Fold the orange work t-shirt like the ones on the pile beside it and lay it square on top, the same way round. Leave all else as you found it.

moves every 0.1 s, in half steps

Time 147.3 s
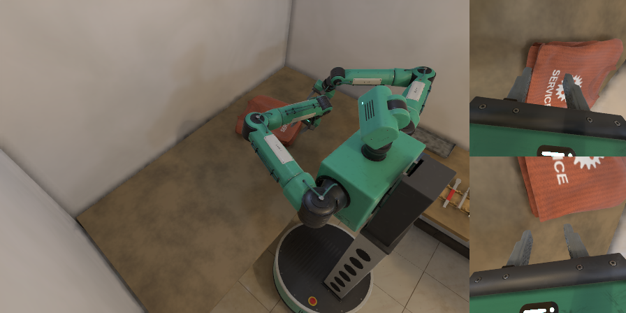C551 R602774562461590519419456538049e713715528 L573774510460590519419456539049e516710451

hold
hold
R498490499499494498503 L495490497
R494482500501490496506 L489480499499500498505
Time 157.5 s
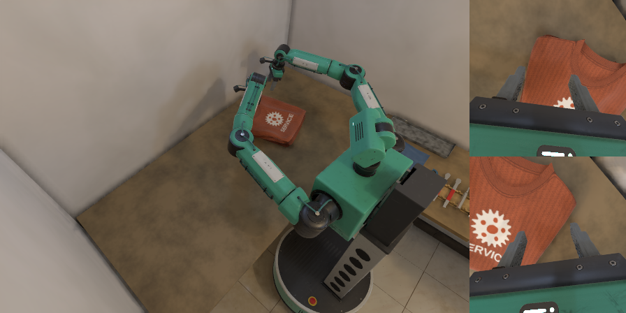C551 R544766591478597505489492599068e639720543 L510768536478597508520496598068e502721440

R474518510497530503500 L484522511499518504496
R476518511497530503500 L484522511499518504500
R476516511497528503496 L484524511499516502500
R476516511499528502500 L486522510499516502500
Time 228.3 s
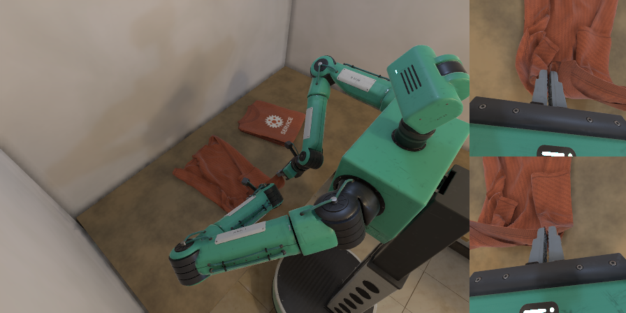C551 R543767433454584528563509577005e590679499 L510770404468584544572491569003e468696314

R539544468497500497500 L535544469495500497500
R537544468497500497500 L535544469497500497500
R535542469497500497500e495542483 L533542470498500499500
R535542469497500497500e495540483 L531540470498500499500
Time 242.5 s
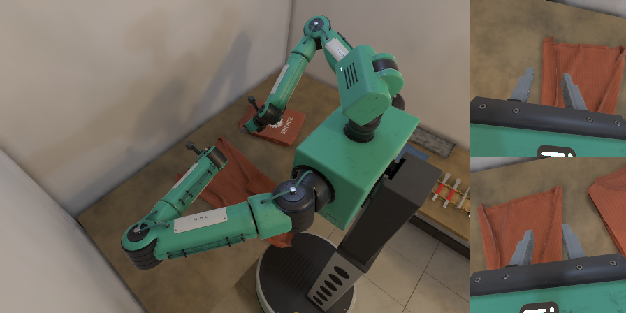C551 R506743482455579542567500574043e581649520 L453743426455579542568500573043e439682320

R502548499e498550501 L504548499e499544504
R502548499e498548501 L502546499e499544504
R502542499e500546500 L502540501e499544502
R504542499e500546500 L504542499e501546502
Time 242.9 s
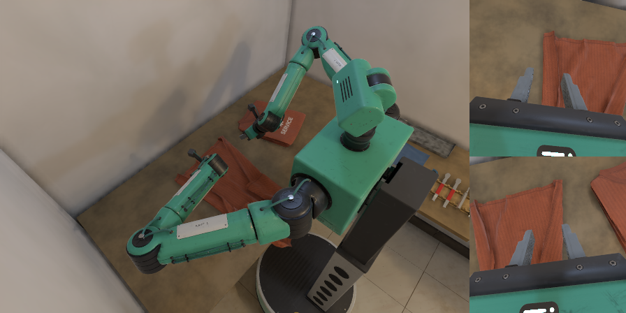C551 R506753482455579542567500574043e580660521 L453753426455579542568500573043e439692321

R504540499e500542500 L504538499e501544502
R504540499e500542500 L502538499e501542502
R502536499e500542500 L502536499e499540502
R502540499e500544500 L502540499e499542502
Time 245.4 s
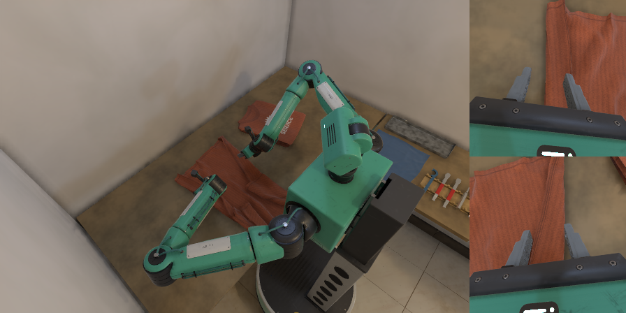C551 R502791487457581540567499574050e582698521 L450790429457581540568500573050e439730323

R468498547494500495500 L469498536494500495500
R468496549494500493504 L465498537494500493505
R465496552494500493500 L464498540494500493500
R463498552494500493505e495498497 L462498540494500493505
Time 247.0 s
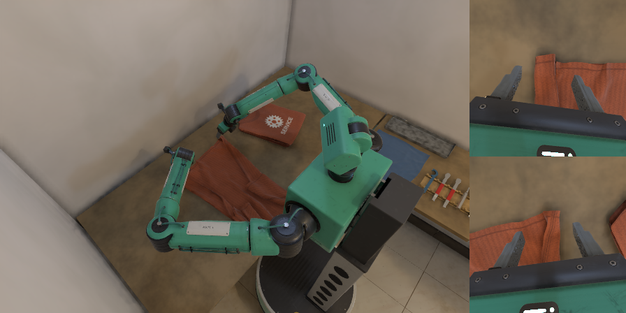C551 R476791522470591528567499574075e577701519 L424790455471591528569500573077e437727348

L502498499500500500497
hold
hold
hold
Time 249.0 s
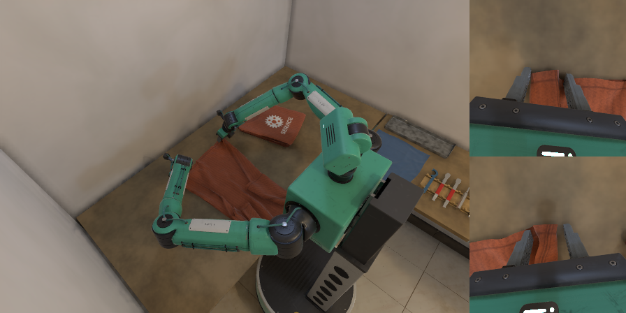C551 R474808528470591528567499574041e572713518 L419808460470591528569500573042e438735354

hold
R502498499500500500492 L501498498500500500490
R504498501 L501498498500500500490
R504498501501500502490 L501498498501500502493
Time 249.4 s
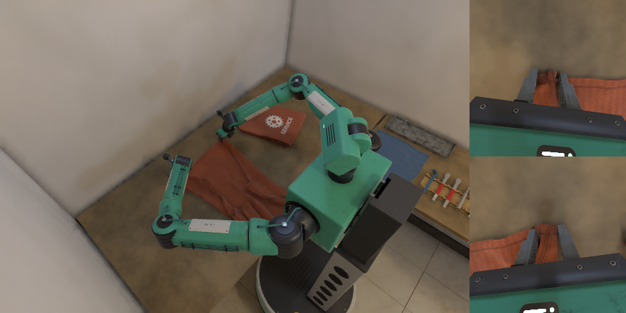C551 R474808528470591528567499574023e572713518 L418808460471592528569500573031e438735354

R502498501500500500490 L499498498
R502498499500500500492 L499498498500500500490
R502498499 L499498496500500500490
R504498501500500500494 L501498496500500500493
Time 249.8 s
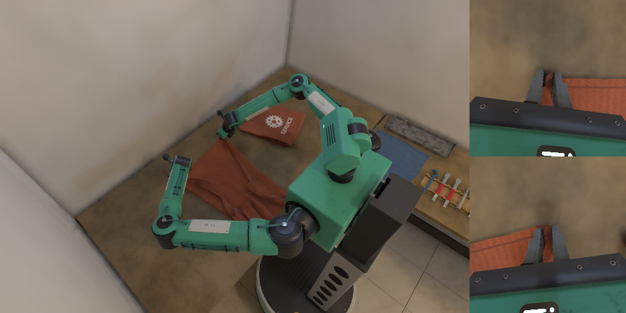C551 R474808529470591528567500574007e572713518 L418808459470591528569500573008e438735353

hold
R504498499500500500495
L499498498
R502498501
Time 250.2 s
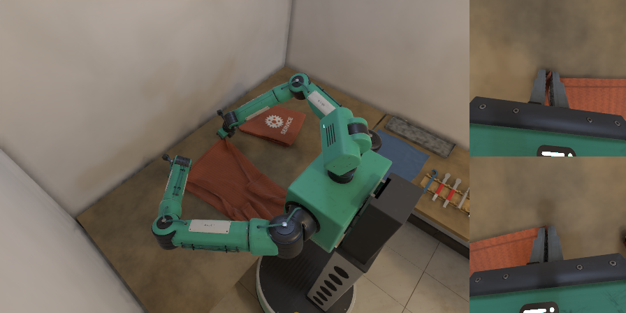C551 R474808528470591528567500574003e572713519 L418808459470591528569500573008e438735353

hold
L499496498
R505492503499500502500 L497492497502500499500
R506484507497498503500 L493484496503502497500
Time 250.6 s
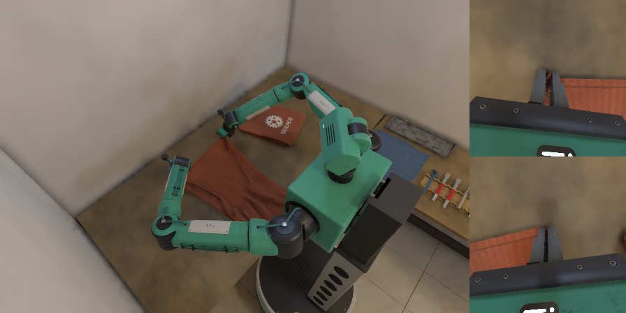C551 R474808529469591527567501574003e573713519 L417808459471591529569499573007e438735352

R509478508497498503500 L490480495503502497500
R509478508497498505500 L488478493505502496500
R507480508495498506500 L490480493505502496500
R507484508497498503500 L490482495503502497500
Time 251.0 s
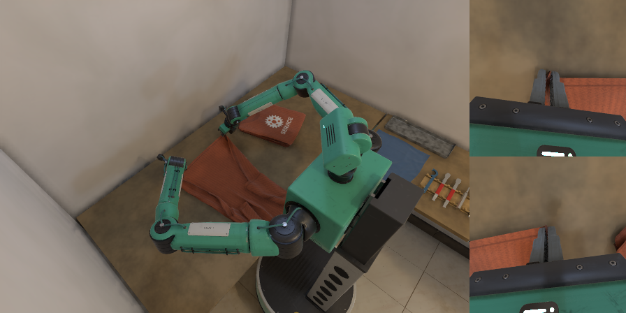C551 R475803531466591523566506575003e578711521 L415804458474591532570494571008e438734349

R506490507
R502496501500500500500 L497494497
R502498499 L499496496500500500500
R504498499500500500500
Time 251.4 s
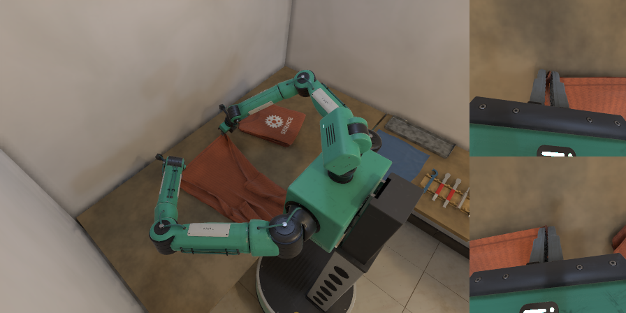C551 R475803531466591522565506575003e579711522 L414803457475591533570493571008e438734348

R504498501 L501498498
hold
hold
hold
R499500502 L497500503
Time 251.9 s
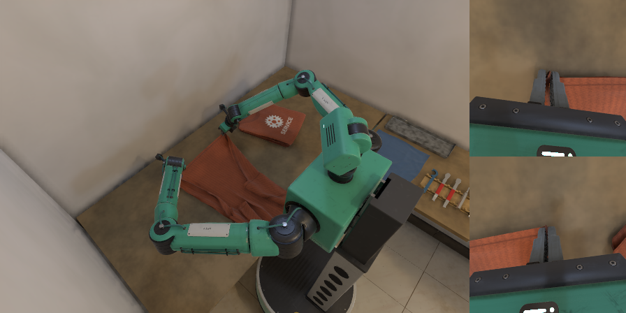C551 R475803531465591522565506575003e579711522 L414803458475591533570493571008e438734348

R495500506 L492502507
R494500508 L486502510
R493500510 L485500513
R491502513 L484500515
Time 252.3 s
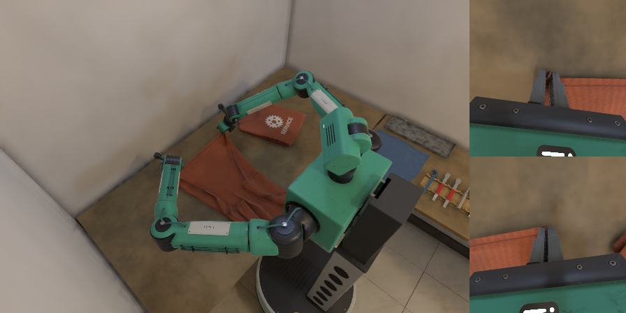C551 R473803533466591522565506576003e577712521 L411803460475591533570493571008e438734351

R489502514 L482500516
R489502514 L480500516
R490502515 L480500516
R488502516 L480502518
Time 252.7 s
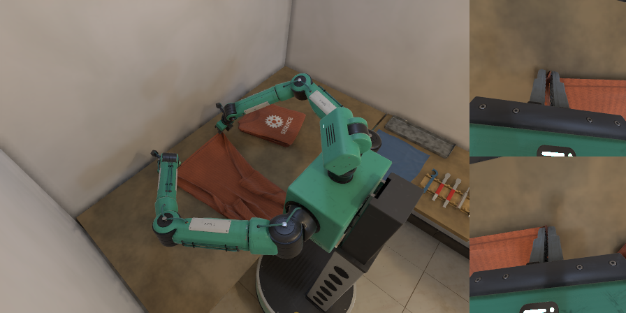C551 R470804536466591522565506575003e575715520 L407804464476591533570493571008e439735356

R487502514 L480502516
R489502514 L482500516
R491502513 L482500516
R491500513 L484502515
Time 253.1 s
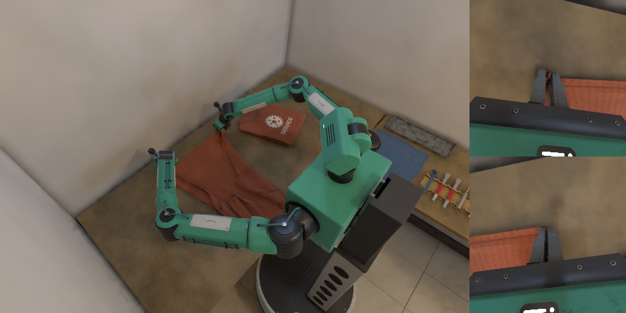C551 R467805539465591522565506576003e573717519 L403805468476591533570493571008e440736361

R491500511 L484502515
R494502508 L484500511
R496502507 L490500509
L495498504
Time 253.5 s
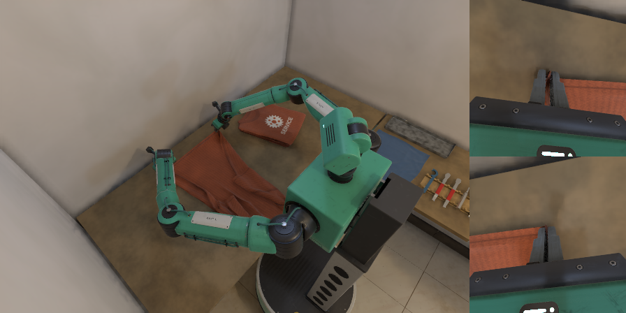C551 R465805540465591522565506576003e571719518 L400805471476591533570493571007e441737365

hold
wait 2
R502498501
L500492500
L503482503497498503500e503484516
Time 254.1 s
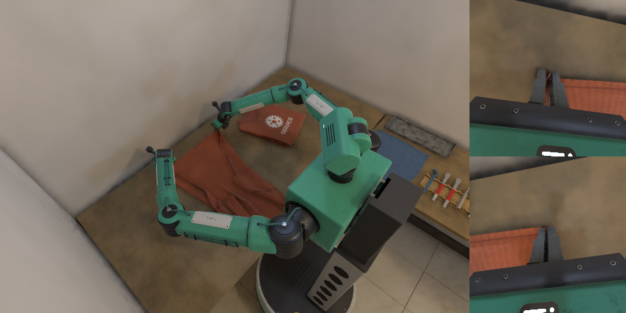C551 R465805541465591522565506575003e570719518 L400805471475591533570493571007e441737365

L509472508495498506500
L514470513493498506500
L516474518493496506500
L519482522493496506500
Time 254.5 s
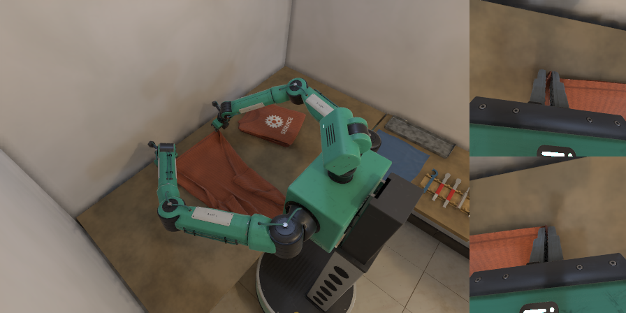C551 R465805541466591522565506575003e570719518 L402800474472591529569499572007e441733369

L524488524492496509500
L527490528492494509500
R504498499 L531494528492494509495
L529500527492496509500
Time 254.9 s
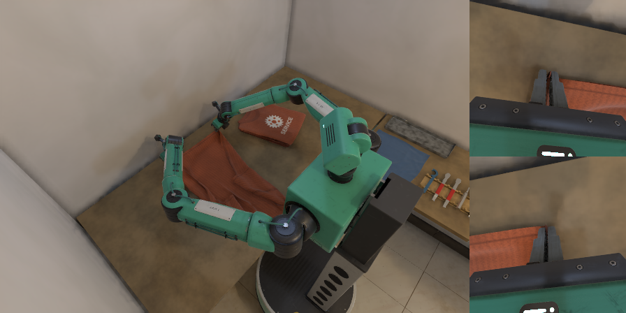C551 R465805541466591523565506575003e570719518 L407798480465591522566507575005e444731377

L526506526494496508500
L523512522493496506500
L523520520493496506500
L520526517493496506500
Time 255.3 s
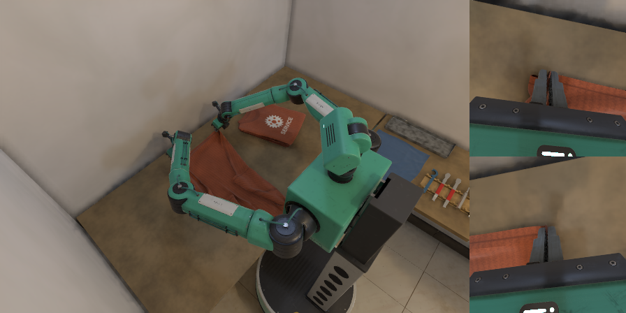C551 R465805541466591523565506575003e570719518 L412801486460590517563514576005e448732386

L517528514493496506500
L514526511495496506500
L510518505497498505500
hold
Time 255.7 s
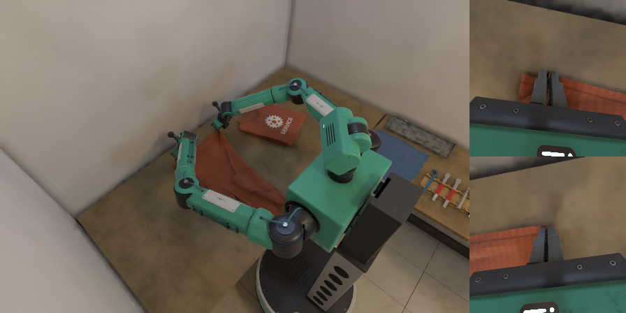C551 R465805541466591523565506575003e570719518 L414807488457589512561519577005e452735392

L502500499
hold
hold
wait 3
L501500498
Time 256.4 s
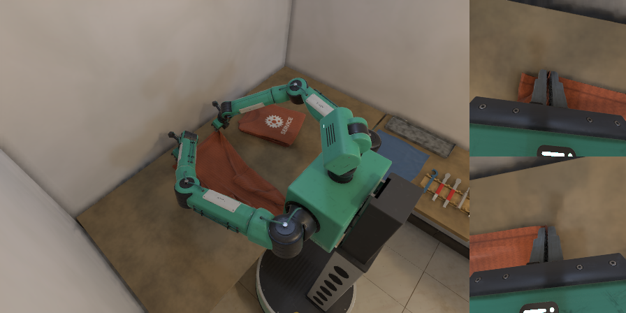C551 R465805541466591523565506575003e571719518 L414807488456589512561519577005e452735392

hold
hold
hold
L504498501500500500514
L507498504500500500517
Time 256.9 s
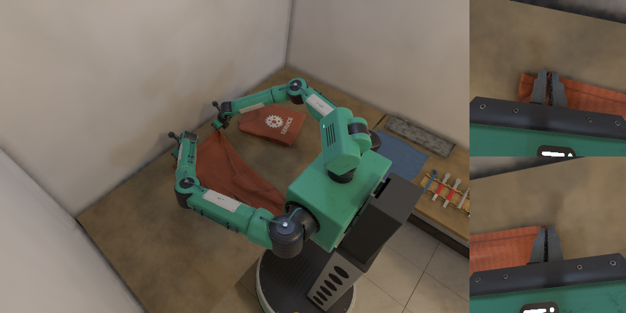C551 R465805541466591523565506575003e570719518 L415808489457589512561519577015e452735392

L510496507
L510496507500500500511
L510496505
L512498507
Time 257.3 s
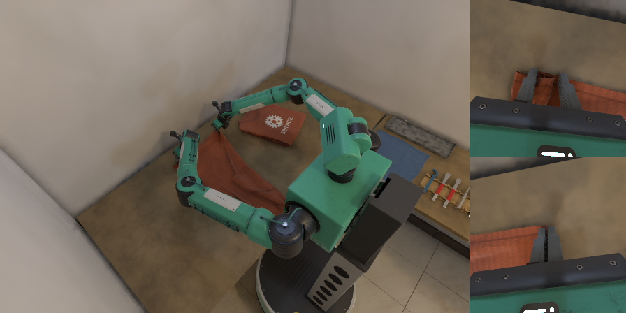C551 R465805541466591523565506575003e571719518 L416807490457589512561519577033e453735394

L522496517
L530494523e522498531
L531490520
L525482514502500499500
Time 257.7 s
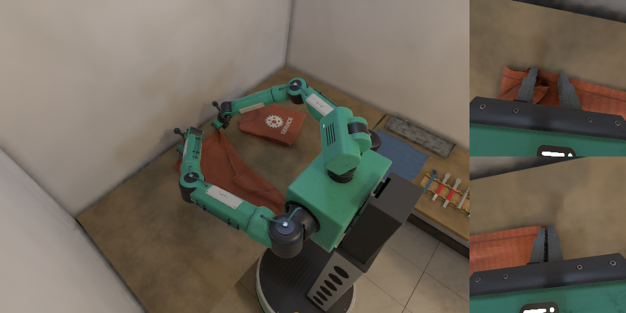C551 R465805541466591523565506575003e570719518 L421807495457589512561519577033e456734398

L523468506506502498500
L520452496508502498500
L518442489510504497500
L520438484510504497500
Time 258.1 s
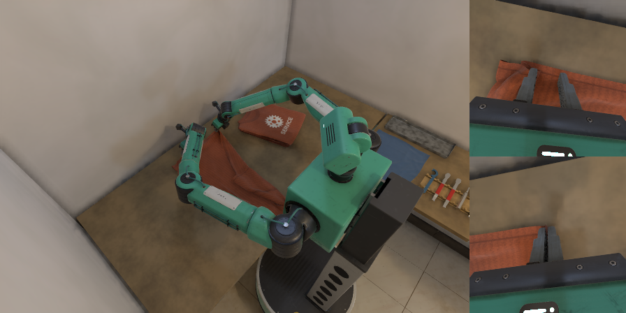C551 R465805541466591522565506575003e570719518 L426798495458589517563515577033e452730394

L519440478508504500500
L516446470506504500500
L512450461506502498500e475472457
R501496498 L509450454508502498500
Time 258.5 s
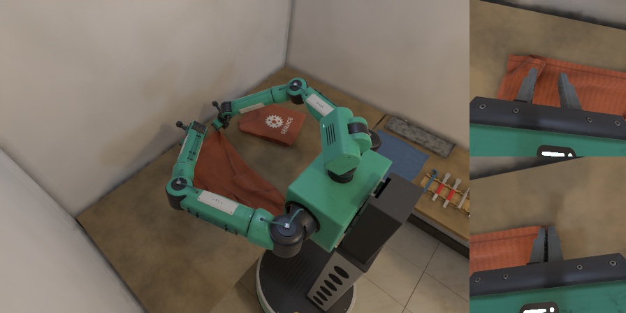C551 R465805541466591523565506575003e571719518 L429786489459588523565510576033e446724384

R496486495502500499500 L505450446508502498500
R493474490503502497500 L503450441506504498500
R489468484503502497500 L502452437506504500500
R487466483505502496500 L504456434506502500500
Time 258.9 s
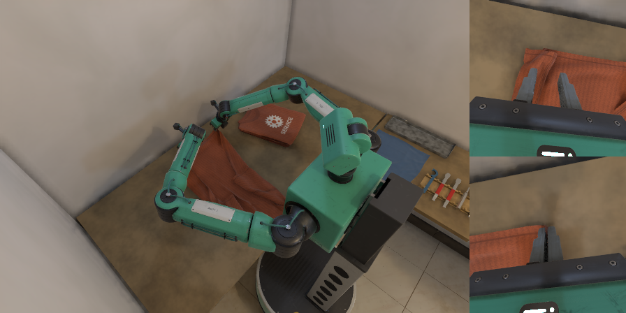C551 R464801539467591524566504575003e569716517 L430775477460587530567505574033e440719368

R484472482505504496500 L504456436506502498500
R479478479505504494500 L507454438508504498500
R473484472505502494500e458492469 L510456441506504500500
R471488465505502496500 L510456443506502500500
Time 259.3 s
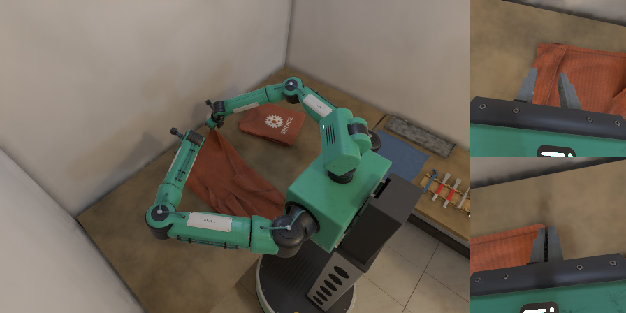C551 R459797535471592528568499573003e562713512 L431766463461585535568501573033e437716352

R469492465505504496500 L513456446504500501500
R469496465505504496500 L516458447502500501500
R472502467505502496500 L517460451501500504500
R475510470505502496500 L518462453501500504500
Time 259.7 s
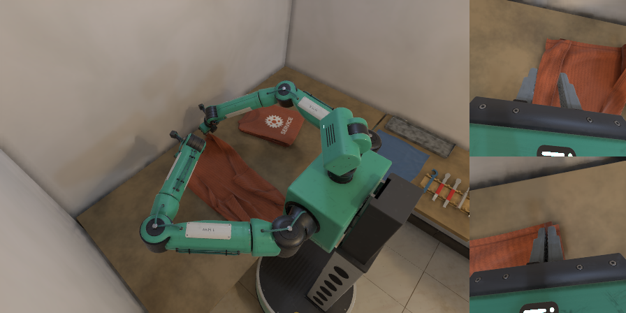C551 R452796527475591532569494572003e554713505 L434757452460583538569500573033e437712340

R478518473505502496500 L518466455502500501500
R479524477505502496500 L519468457502500501500
R484530480503502497500 L518470461e503484468
R487532483503502497500 L517472466501500502500
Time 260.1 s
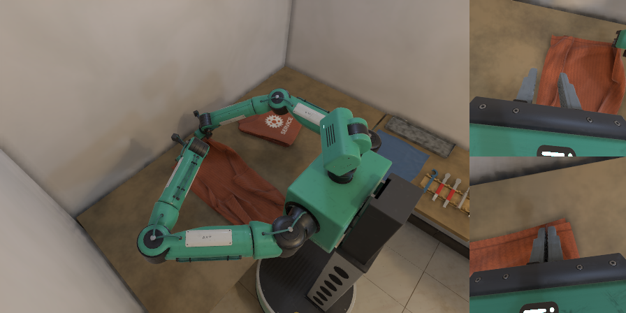C551 R447802522478591536570489570003e547718498 L438751443458582539569500573033e437710331

R490530488504502499500 L516474470501500504500
R495528489504502499500 L515480473
R498514494 L510486485
L505494494
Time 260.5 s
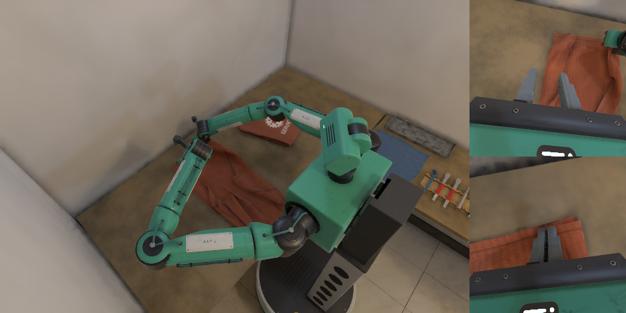C551 R445807519480590538571487569003e543723493 L440746437457581540569500573033e438708326

L502498499500500500500
hold
R504498499
hold
L504498501
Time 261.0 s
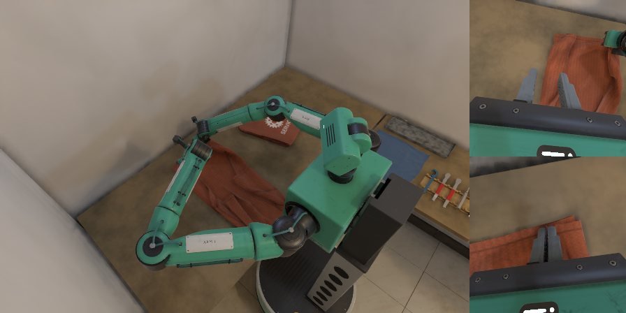C551 R445807519479590538571487569003e543723493 L440747437457581540569500573033e438708326

L505498503
hold
hold
hold
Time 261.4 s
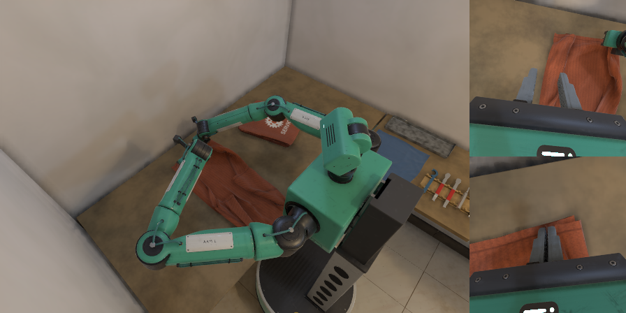C551 R445807520479590538571487569003e543723493 L440747437457581540569500573033e438708327

R500486500
R497476503501500502500
R493470504502500506500
R490474503502498506500
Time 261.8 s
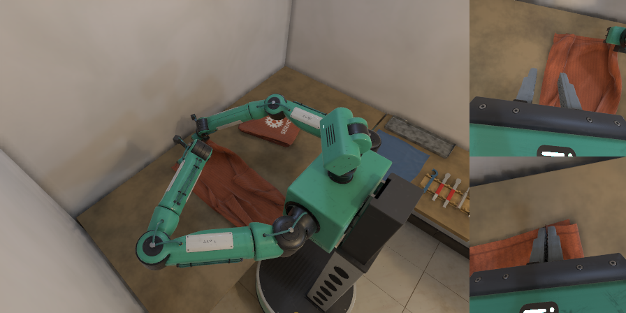C551 R443803520477589539571488569003e543721494 L440747437457581540569500573033e438708327

R488480503502498506500
R484486503502498506500
R478496502502498506500
R475506501502500506500
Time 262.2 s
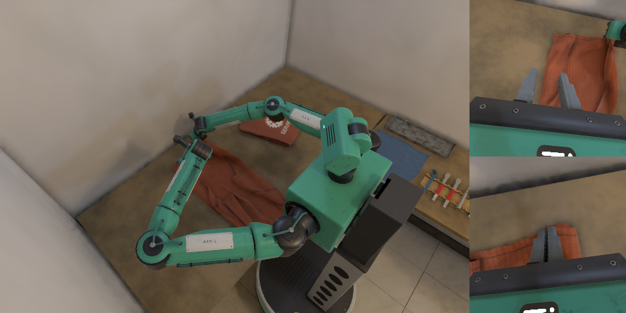C551 R438801521474588539571490570003e542722492 L440747437457581540569500573033e438708327

R485514500
R499518502
R505518503 L504496501
R506518500
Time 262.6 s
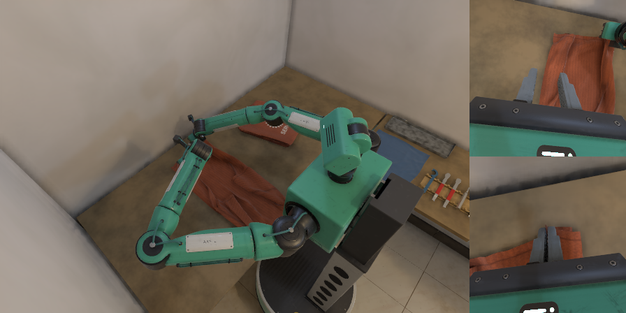C551 R437806521473588539571491570003e540726489 L440746437457581540569500573033e438708327

R506510500
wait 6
R504496499
hold
hold
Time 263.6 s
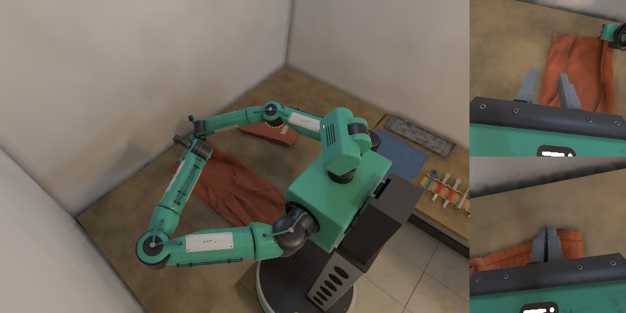C551 R437807521473588539571491570003e540727489 L440746437457581540569500573033e438708327

hold
R499498496500500500515
R495498491500500500519
R495500489
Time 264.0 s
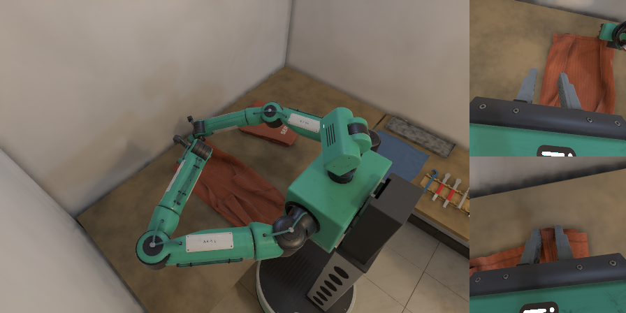C551 R436807520473588539571491570022e539727488 L440746437457581540569500573033e438708327

R497500488500500500511
R497500488
R494498487
R491494478
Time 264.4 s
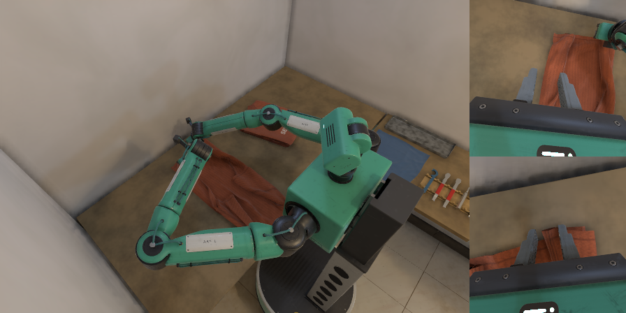C551 R434807517473588539571490570033e538729485 L440746437457581540569500573033e438708327

R492486467
R502472470501500502500
R515462479501498504500
R527448484499498504500
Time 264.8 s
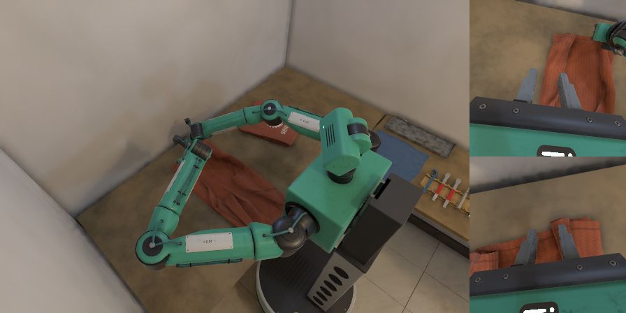C551 R435801512471587540570491570033e538723487 L440746437457581540569500573033e438708327

R533438484497498505500
R537436483497498505500
R541438482
R547440484499498502500e538436531
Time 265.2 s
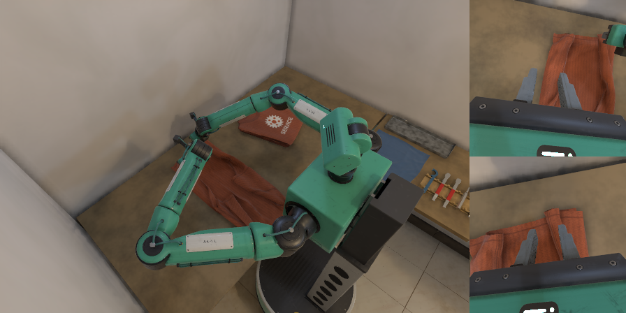C551 R442788508468587538570494571033e546709496 L440746437457581540569500573033e438708327

R555444488499498504500
R562444492499498504500
R567444495499498502500
R572446496499498502500
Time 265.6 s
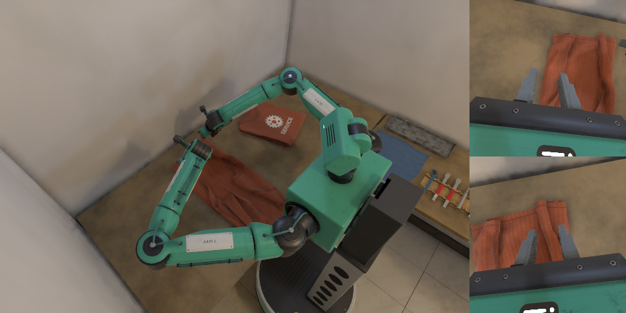C551 R456776507464586537569497573033e558694504 L440746438457581540569500573033e438708327

R574448495499498502500
R574448495499498504500
R573448493
R570450490499500502500
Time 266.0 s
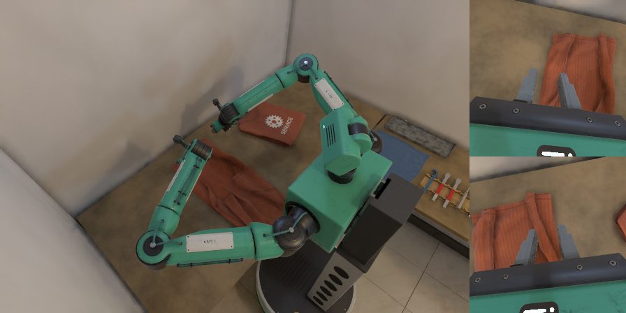C551 R471765505462585537568499574033e573683511 L440746437457581540569500573033e438708326

R564452490501500504500e556462513
R561454488503500503500e555462509
R561456486503500503500e552468508
R559458487e550472506
